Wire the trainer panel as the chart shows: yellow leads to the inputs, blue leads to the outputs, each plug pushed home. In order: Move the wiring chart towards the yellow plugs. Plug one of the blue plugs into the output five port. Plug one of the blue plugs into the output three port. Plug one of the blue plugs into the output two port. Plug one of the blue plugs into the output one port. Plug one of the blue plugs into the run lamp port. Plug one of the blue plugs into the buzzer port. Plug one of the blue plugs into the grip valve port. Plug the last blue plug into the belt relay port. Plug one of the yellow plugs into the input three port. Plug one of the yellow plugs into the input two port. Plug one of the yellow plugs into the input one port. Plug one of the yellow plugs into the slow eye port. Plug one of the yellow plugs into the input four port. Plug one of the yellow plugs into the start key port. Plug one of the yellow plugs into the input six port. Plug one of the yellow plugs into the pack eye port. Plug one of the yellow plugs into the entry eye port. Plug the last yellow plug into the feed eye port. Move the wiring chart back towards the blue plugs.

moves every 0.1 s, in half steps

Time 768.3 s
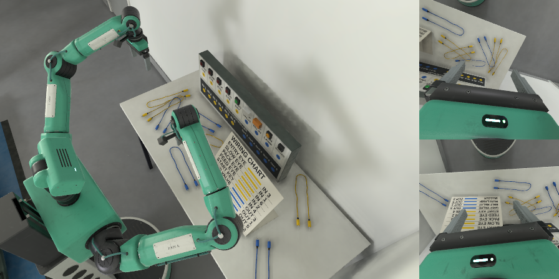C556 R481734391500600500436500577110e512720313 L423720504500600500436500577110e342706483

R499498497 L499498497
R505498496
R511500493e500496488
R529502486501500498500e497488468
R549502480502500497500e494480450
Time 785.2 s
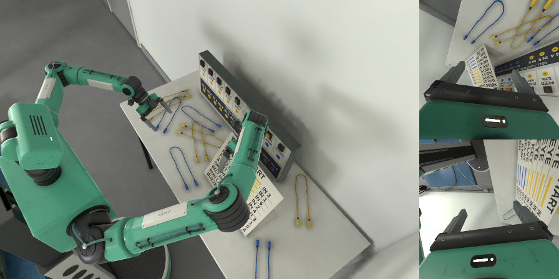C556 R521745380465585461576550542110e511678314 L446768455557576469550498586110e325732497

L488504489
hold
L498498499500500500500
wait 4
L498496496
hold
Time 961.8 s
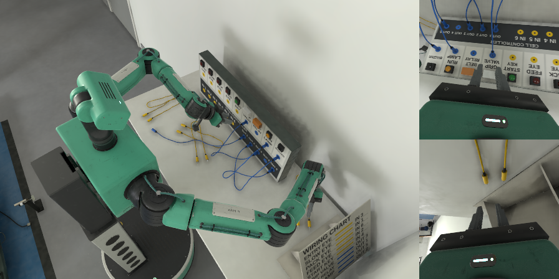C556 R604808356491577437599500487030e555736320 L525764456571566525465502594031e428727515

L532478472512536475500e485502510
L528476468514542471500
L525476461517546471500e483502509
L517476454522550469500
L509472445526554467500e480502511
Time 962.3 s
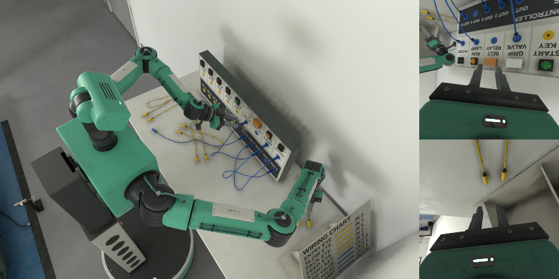C556 R604808356491577437599500487030e556737320 L533759447590544502503491600031e424727517

L495476437529558466500
L480482431533562466500
L466490427536564465500e478504510
L449500424539568465500
L432512422541570466500
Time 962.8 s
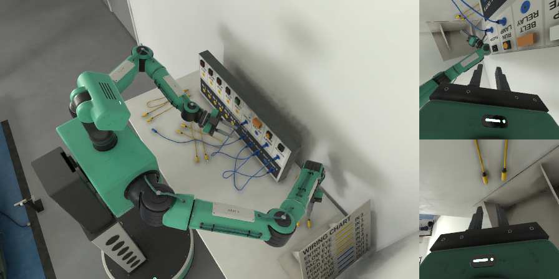C556 R604808356491577437599500487030e555736320 L529755431590523464542459581031e418728520

L414526425543572465500
L397542431547576467500
L382556441548578470500
L369570455548578470500e473502510
L359582472547580471500
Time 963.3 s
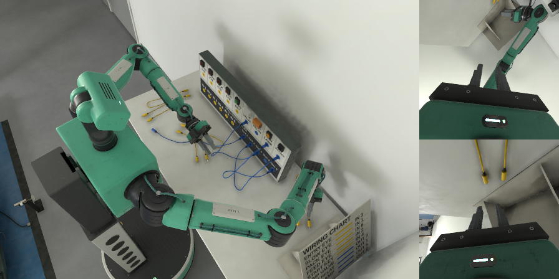C556 R605808356491577437599500487030e555736320 L500768412552526419557419510031e411728523

L353592491546580476500e475508507
L350596513547582479500e474504508
L349598533547582483500e477502508
L353596554548580489500e480496507
L360592574549578491500e483490506
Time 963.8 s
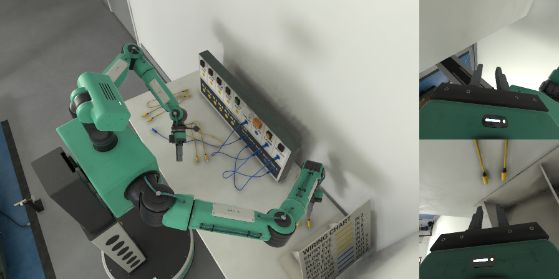C556 R604808356491577437599500487030e555737320 L462793417497558418524421443031e404729525

L374580591550574494500e486488504
L385570607549572498500e485488505
L400556618550568501500e488486505
L416542625549562503500e492482502
L431528627550556506500e494480503
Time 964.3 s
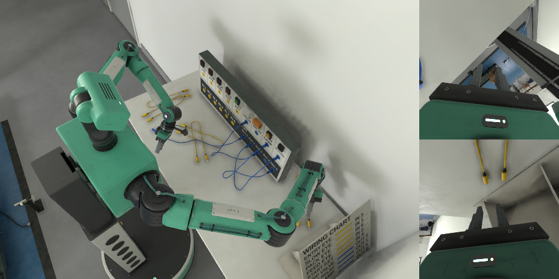C556 R604808356491577437599500487030e555736320 L434810445460585465475453415031e399725527

L446512621547550506500e495484501
L457502614545544505500e495484501
L469492607543538506500e496484502
L475486596540532507500e497488501
L483480582535528507500e497492501
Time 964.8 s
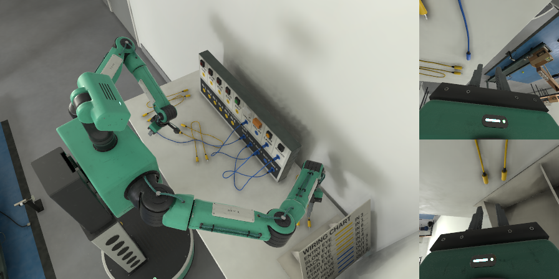C556 R604808356491577437599500487030e556737320 L424811474451586516445484418031e396721528

L486478568531524506500
L491480555526518503500e500492500
L494482543521514503500
L494486531515510502500
L496492519511506502500e500504500
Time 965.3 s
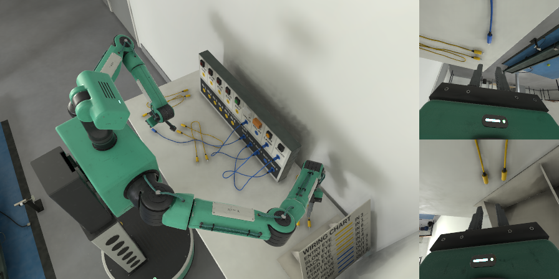C556 R604808356491577437599500487030e555736320 L421806488453578542433499426031e395719528

L498494508
hold
hold
L498500499
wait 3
L498500499
hold
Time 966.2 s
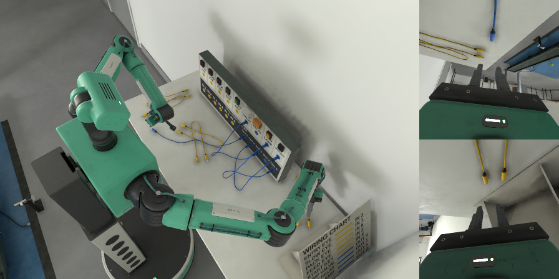C556 R604808356491577437599500487030e556736320 L422806489453577544432500427031e395719528

hold
L498500499
L498506499
L497512501
L499526502500498500500
L500538500500496500500
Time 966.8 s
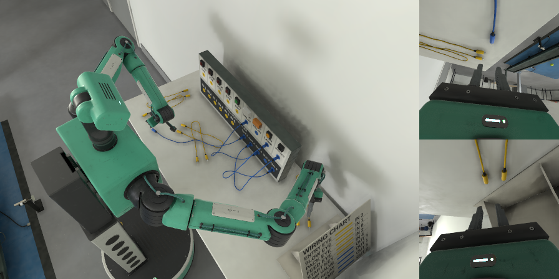C556 R604808356491577437599500487030e556736320 L422809489453576544432500426031e396721528

L498548499500494500500
L498550499500494500503
L497552501
L497550501498496499495
L497548501e513524494
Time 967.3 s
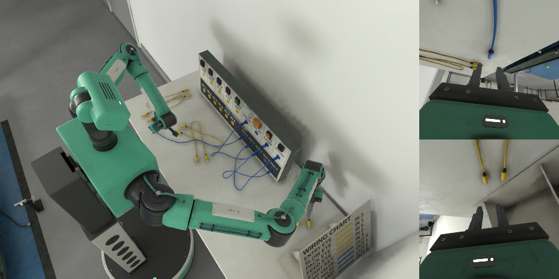C556 R604808356491577437599500487030e556736320 L422822489450576541436499423033e399730527

L500542500501498498500
L500530500
L498518499
L498506499498500499500
hold
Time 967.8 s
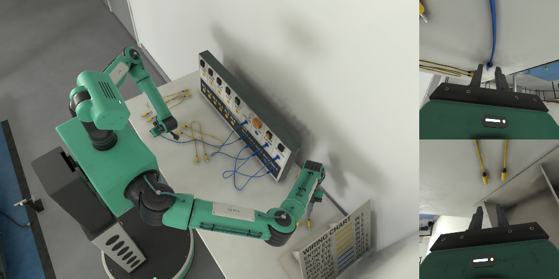C556 R604808356491577437599500487030e555736320 L422829489450576541437500423029e401734526

hold
hold
L497500501
L497502501
L497504501
L498504499
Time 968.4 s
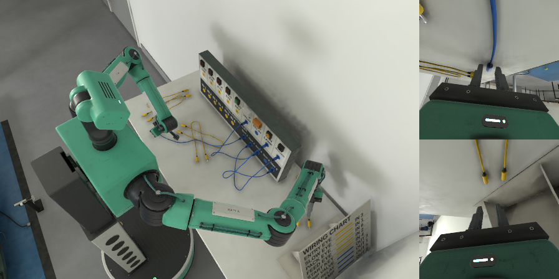C556 R604808356491577437599500487030e555736320 L422830490450577540437500423029e401734526

hold
L498502499
L498502499
L498502499
L498502499
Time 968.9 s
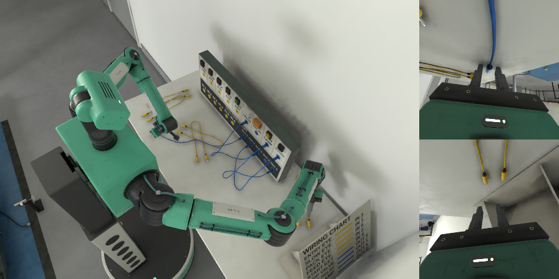C556 R604808356491577437599500487030e555736320 L422831489450577540437500423029e401735525

L497504501
hold
L498498499
hold
L497500501
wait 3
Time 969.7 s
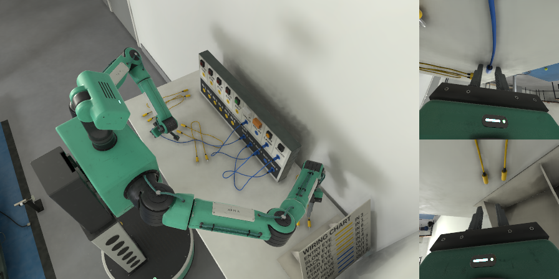C556 R604808356491577437599500487030e555736320 L422831489450577541437500423029e401735525

L496498500500500500494
hold
hold
hold
L500500500500500500477
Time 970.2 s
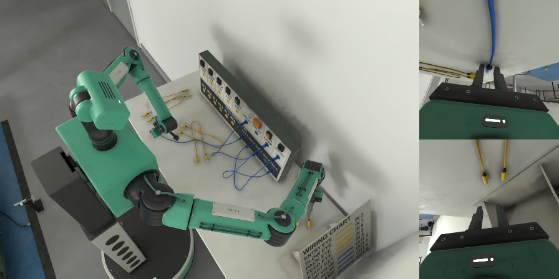C556 R604808356491577437599500487030e555736320 L422831489450577541437500423023e401735525

hold
hold
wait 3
L498492499
L497482498
L501466498
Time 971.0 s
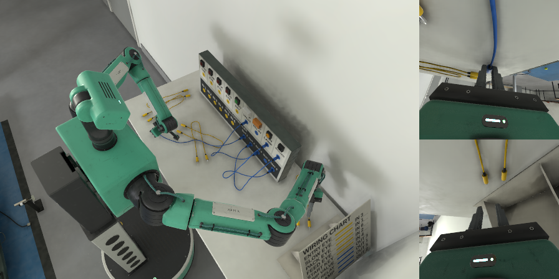C556 R605808356491577437599500487030e555736320 L422829489450577540437500423013e401734526

L506454497500504500500
L516444493500510500500
L527438490502516501500
L541438485502522501500
L550440481500526500500
